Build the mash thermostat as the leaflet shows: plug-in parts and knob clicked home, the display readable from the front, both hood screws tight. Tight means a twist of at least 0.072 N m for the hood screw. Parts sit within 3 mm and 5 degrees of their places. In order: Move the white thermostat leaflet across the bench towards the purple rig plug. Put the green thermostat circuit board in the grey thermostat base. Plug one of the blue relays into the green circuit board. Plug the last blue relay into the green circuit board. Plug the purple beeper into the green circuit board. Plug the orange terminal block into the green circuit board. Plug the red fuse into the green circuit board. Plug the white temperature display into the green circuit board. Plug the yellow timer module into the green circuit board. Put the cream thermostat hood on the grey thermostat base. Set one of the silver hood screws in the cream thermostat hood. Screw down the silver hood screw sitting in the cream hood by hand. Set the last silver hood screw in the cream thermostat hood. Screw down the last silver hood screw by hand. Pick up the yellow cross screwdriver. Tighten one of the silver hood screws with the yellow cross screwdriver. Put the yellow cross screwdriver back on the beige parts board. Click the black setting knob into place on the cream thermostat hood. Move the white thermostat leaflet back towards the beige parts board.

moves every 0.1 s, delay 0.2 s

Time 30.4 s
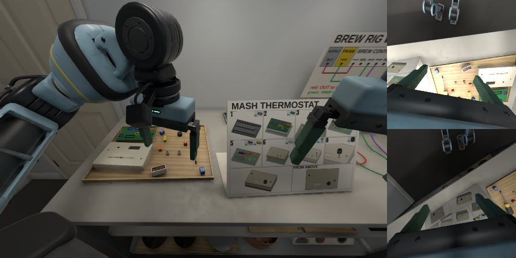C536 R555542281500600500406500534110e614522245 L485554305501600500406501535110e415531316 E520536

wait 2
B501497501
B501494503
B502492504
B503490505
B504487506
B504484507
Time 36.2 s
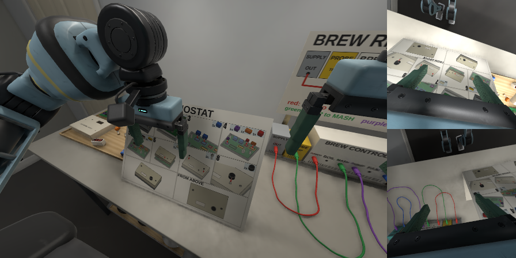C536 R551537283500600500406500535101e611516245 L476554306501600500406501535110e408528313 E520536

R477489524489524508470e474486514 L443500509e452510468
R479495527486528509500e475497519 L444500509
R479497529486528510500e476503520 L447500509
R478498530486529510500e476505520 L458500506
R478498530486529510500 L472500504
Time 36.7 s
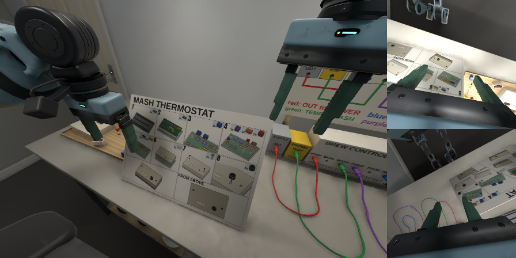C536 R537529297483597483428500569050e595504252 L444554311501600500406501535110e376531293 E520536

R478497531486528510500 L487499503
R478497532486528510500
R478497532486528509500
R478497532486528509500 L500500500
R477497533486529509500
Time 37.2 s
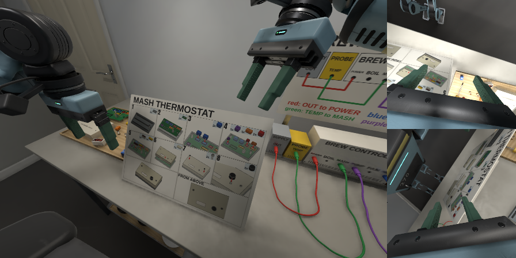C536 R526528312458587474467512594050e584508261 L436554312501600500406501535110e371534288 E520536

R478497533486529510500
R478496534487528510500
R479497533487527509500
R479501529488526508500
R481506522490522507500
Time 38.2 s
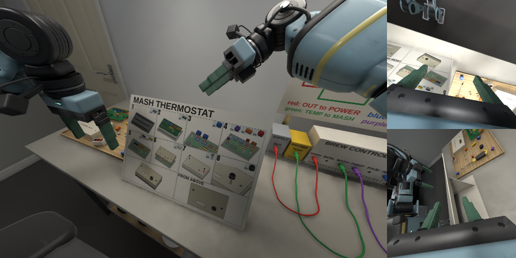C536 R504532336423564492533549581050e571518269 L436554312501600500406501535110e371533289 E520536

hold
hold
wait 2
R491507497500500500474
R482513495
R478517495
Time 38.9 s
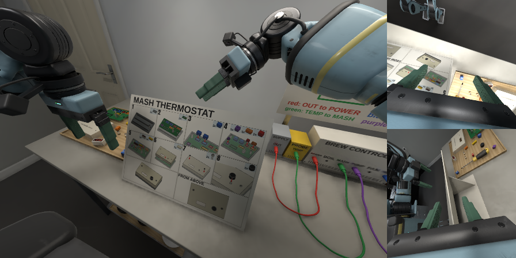C536 R503535334423564493532548581050e575520269 L436554312501600500406501535110e371533289 E520536

R480516496
R483514497
R488510498
R493505499
hold
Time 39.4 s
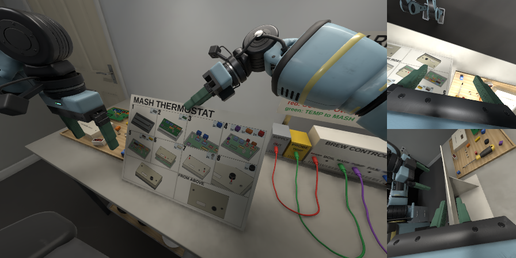C536 R493543332423564493532548581024e574523270 L436554312501600500406501535110e372533289 E520536

R500500500
R501500500499500500476
hold
hold
hold
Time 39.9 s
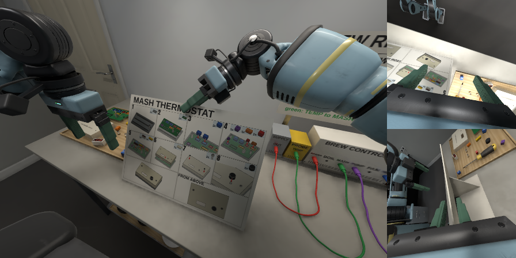C536 R492544332423564492532549581017e573524271 L436554312501600500406501535110e371534289 E520536

hold
R500501500501501499500
hold
hold
R500501501501500499500
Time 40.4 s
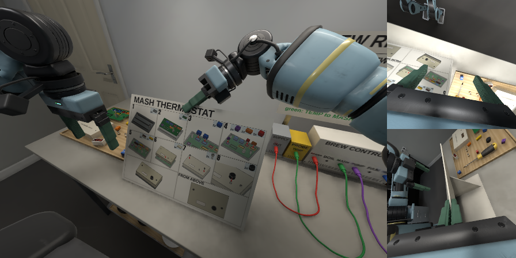C536 R492544332423563492532550581002e573524271 L436554312501600500406501535110e371533289 E520536

hold
hold
R500497501
R500492501
R500485500
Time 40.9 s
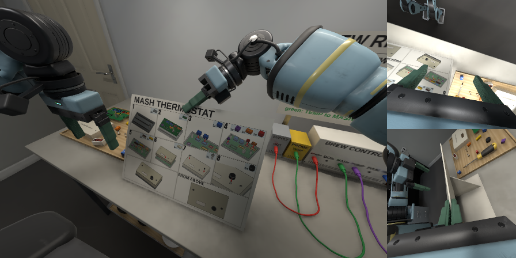C536 R492544332423563492532549581002e573524271 L436554312501600500406501535110e371533289 E520536

R499482499
R499483499
R500488500
R500493500
hold
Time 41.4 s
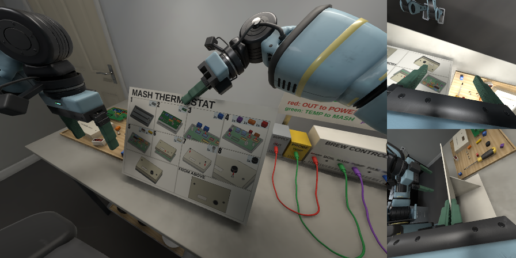C536 R492537332424565493533548581002e571520270 L436554312501600500406501535110e372533289 E520536

R500499499499500501500
hold
R501499500
hold
hold
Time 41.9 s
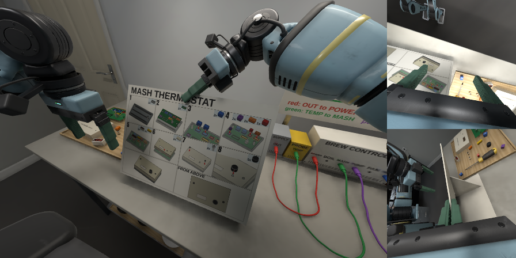C536 R492536332423564492533549581002e570520270 L436554312501600500406501535110e371533289 E520536

R504500496
R510500492
R519499485499501500500
R526499478499502500500e541495484
R533498473
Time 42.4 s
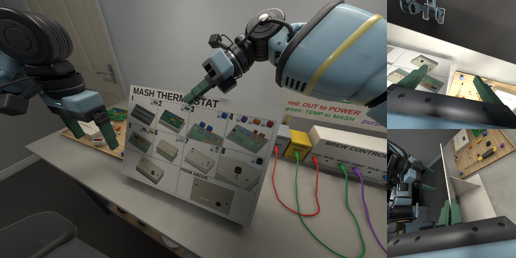C536 R496536329423564493533549581002e578520268 L436554312501600500406501535110e372533288 E520536

R538499470499501500500
R539499469499501500500
R539499469500502500500
R539499470
R540499471499501500500e536503468
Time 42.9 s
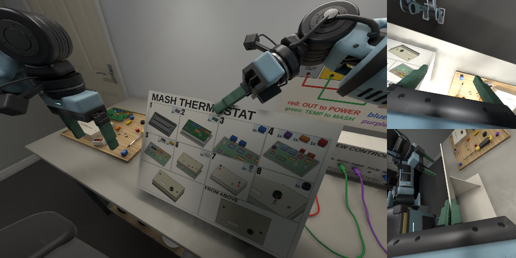C536 R515536314423564496536548579002e602519255 L436554312501600500406501535110e371534288 E520536

R541499473499502500500e533503467
R541499474e530505467
R542499475499501500500e528506465
R543500476499502501500e525507466
R543500477e523508465
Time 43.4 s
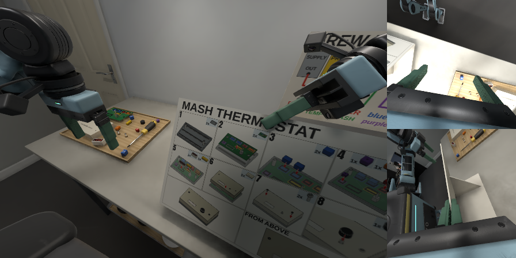C536 R535536301423564498539548578002e617521241 L436554312501600500406501535110e371533289 E520536

R543500478500502500500
R543500478
R543500478499502500500
R544501478499502501500
R544500478500502501500
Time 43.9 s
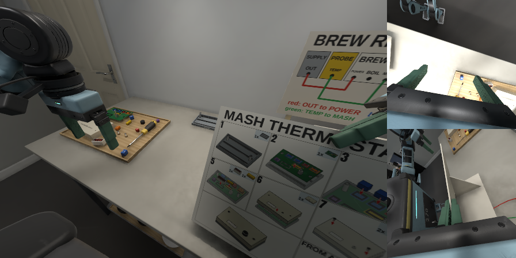C536 R558536289424565501542548577002e629525222 L436554312501600500406501535110e371533289 E520536

R544500478500502501500e509507468
R543500478500502500500e507505469
R543500479500502500500
R542500480499502501500
R536501482499502501500
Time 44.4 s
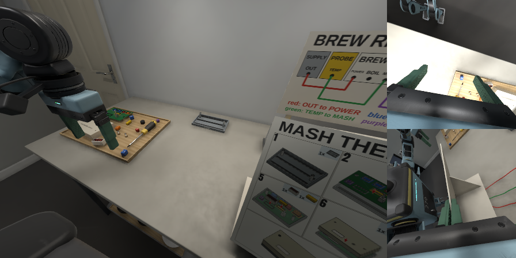C536 R584536276424564504545548575002e635531202 L436554312501600500406501535110e371533289 E520536

R529501486
R518506491500501500500
R508510496
R503512499
R501512500
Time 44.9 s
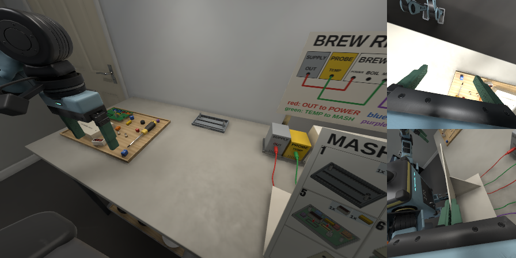C536 R597539270424564506546548574002e636534195 L436554312501600500406501535110e371534289 E520536

R500510500
R500507500
hold
R499504501
hold
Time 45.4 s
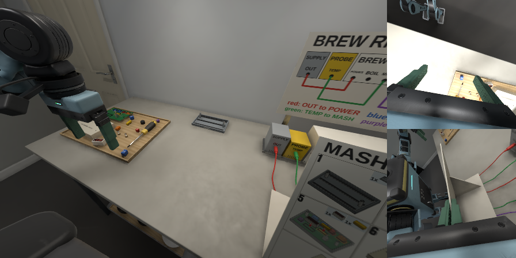C536 R598543270423564506546548574002e637536194 L436554312501600500406501535110e372534289 E520536

hold
R499502500500500500537
R499501500
R499501500
R501498500
R506490502
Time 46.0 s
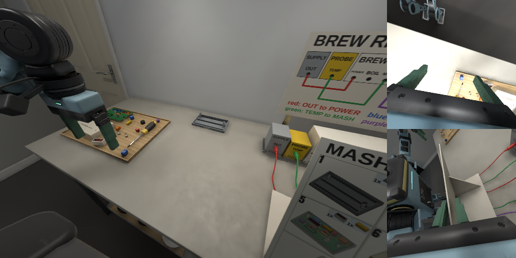C536 R598543269423564506546549574032e637536193 L436554312501600500406501535110e371534288 E520536

R510481505
R513474508e497485514
R512471509e496483517
R501467511
R486464515500500499505
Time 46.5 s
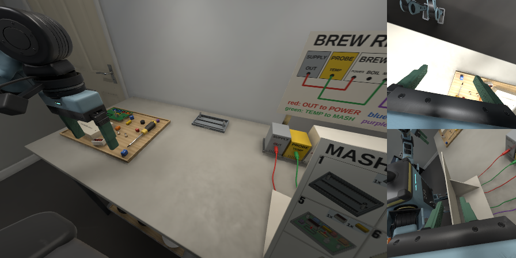C536 R603532272423564506546549574039e636530199 L436553312501600500406501535110e372533289 E520536

R472464519
R462466521500499499500
R454476524502495497500
R448488526504491494500
R445497528505489493500e481482536
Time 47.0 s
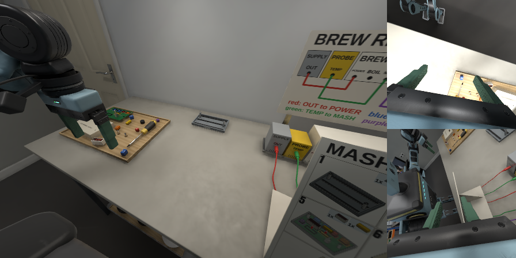C536 R587514282425566504545547576044e630520214 L436553312501600500406501535110e372533289 E520536

R444501528505489493500e477480538
R443502528505489493500
R443502529505489493500
R443501529505489492500
R443502529505489492500e456482539 L500500500
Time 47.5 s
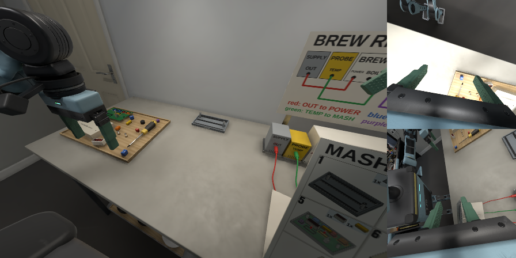C536 R560515295433574496534535587044e620513231 L436554312501600500406501535110e372533289 E520536

R443502529505489493500
R444501528505489493500
R445501528505490493500
R449501526505491493500
R462501520504493495500
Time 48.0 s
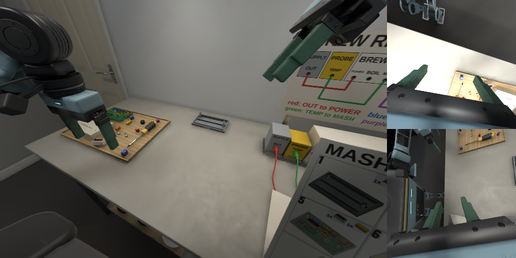C536 R527516312447584490517523596044e588503256 L436554312501600500406501535110e372533289 E520536

R476501512503495497500
R490500506
hold
R501500500500500500500
R500500500
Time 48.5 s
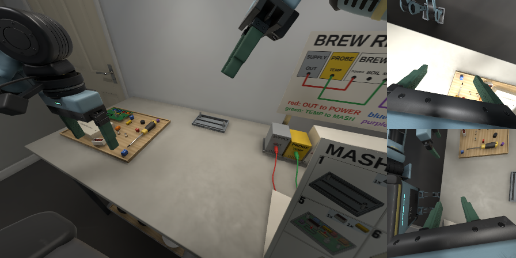C536 R515516318453587489511518598044e572502262 L436554312501600500406501535110e372533289 E520536

hold
hold
B500503503
B500508508
B500515515
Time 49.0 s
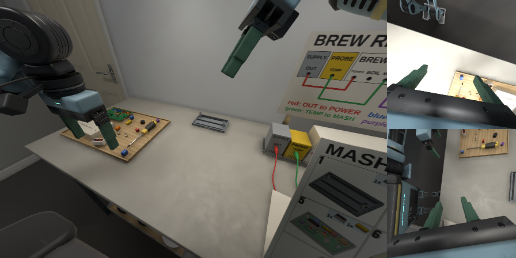C536 R515516318453587489511518598044e572502262 L436554312501600500406501535110e372533289 E520536

B500520521
B499525526
B499529530
B499532533
B499535535
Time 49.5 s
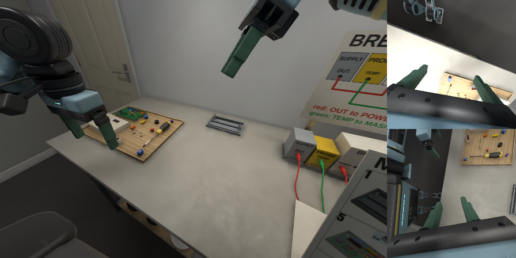C536 R515516318453587489511518598044e572502262 L436554312501600500406501535110e371533289 E520536

B499536537
B499536538
B498535537
B498534535
B499531532
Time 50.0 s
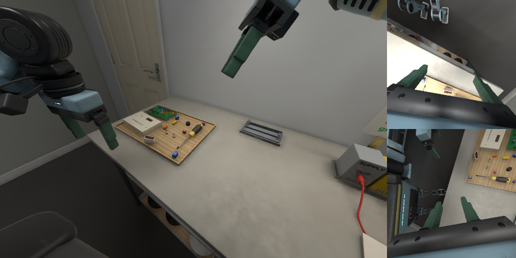C536 R515516318453587489511518598044e575502260 L436554312501600500406501535110e375533289 E520536

B500527528
B500522523
B500517518
B499512513
B500507507
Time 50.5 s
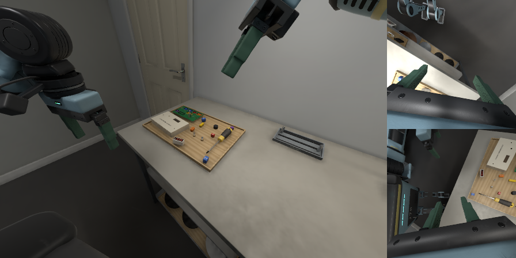C536 R515516318453588489511518598044e572502261 L436554312501600500406501535110e372533288 E520536

B503504506
B511508516
B520516533
B530524549
B537530560
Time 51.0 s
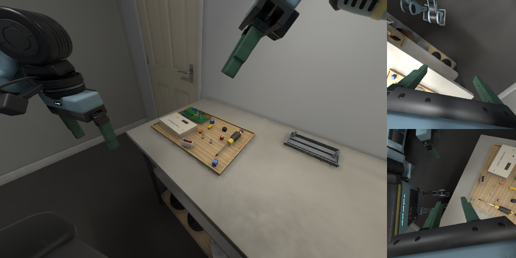C535 R515516318452587489511518598044e572502260 L436553312501600501406500535110e372534290 E520536

B541534567
B542536570
B541535568
B537531560
B530525550
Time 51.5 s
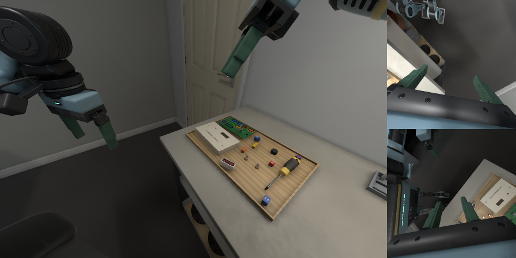C536 R515516318453587489511518598044e574502256 L436554312501600500406501535110e374533288 E520536

B521517536
B512509520
hold
hold
hold
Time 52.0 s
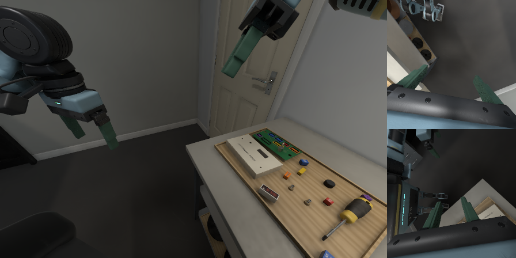C536 R515516318453588489511518598044e572502261 L436554312501600500406501535110e372533288 E520536

hold
hold
hold
hold
hold
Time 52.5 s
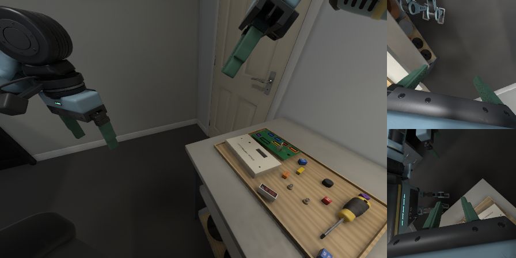C536 R515516318453587489511518598044e572502262 L436554312501600500406501535110e372533289 E520536

E492500
E469500
E436500
E403500
E381500
E374499
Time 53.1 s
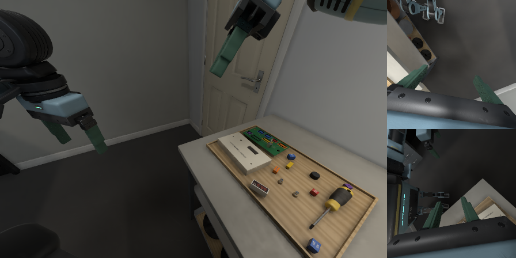C536 R505516319454587484500518598044e568502269 L428554305501600500403501525110e366533275 E514536

E385499
E413500
E449500
hold
hold
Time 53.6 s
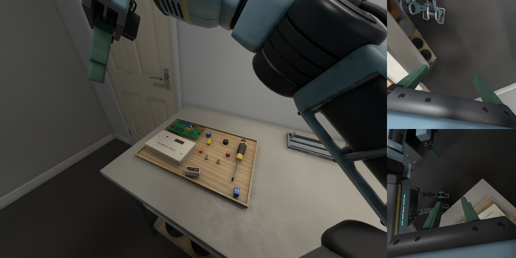C536 R450516304473587460442518579044e530502302 L396554247501600501407501462110e364533186 E478536

hold
hold
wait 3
R499500499
R498499498499501501500
R495498496497502502500
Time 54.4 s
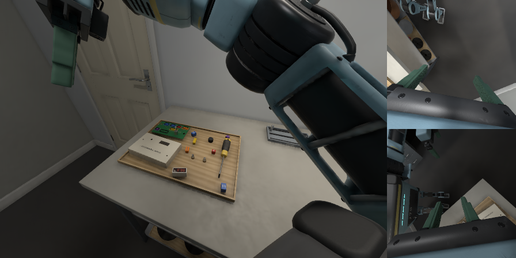C536 R446516302475587459438518576044e526502303 L395554242500600501409501458110e366533179 E475536

R493497495495503503500
R491496493494504504500
R490494491492505504500
R488493489490506504500e504501502
R486491487489507505500
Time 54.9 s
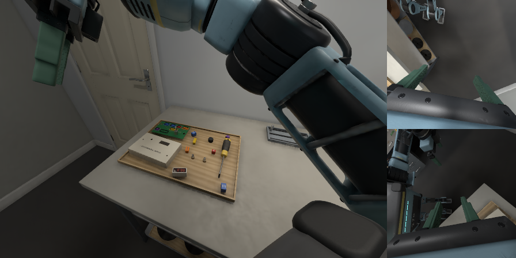C536 R442514298467582452442522578044e527504304 L395554242500600501409501458110e366533179 E475536

R485488486487508506500
R484485485484509506500
R484482485482510505500e505503504
R484479485479511504500e506502504
R485476485477511504500e507505506
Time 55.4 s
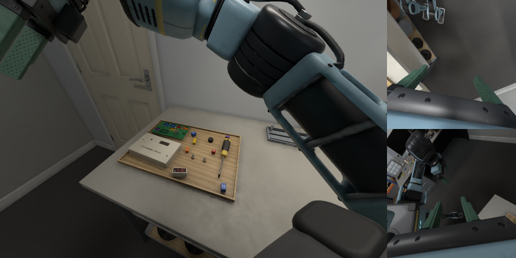C536 R435509291453566441450536579044e528505306 L395554242500600501409501458110e366534179 E475536

R486473486474511504500e507508508
R486471488472512502500e507507507
R487468492469512501500e507506507
R489465494467511500500e507507507
R491465499464511498500e507509508
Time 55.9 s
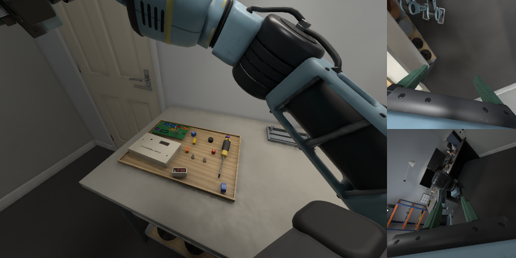C536 R427494284437533430464568564044e531507309 L395554242500600501409501458110e366534179 E475536

R492466505462510496500e508508507
R493467510460509495500e508508507
R494469514457509494500e508509508
R495473520456508492500
R495478525454507491500
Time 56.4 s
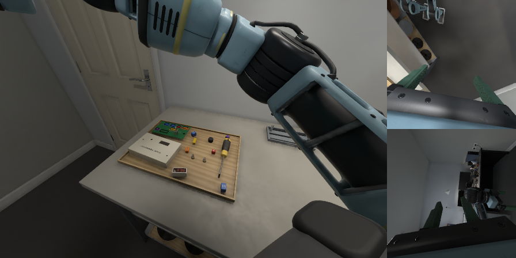C536 R422476286424490436478597511044e535511312 L395554242500600501409501458110e366534179 E475536

R496484529453506490500
R497493532452505489500
R497501535452505488500
R497510535451504487500
R498518534451504487500
